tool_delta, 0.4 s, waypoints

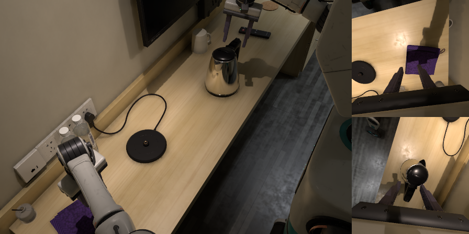R 190 763 1063, -12 99 5, -93 -13 34, 67. L -295 861 461, -9 99 10, -59 3 -81, 49. Camera 1739, -4 75 66, 100 5 0

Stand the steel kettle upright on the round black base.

R455509505498497523500 L500500500500500500500
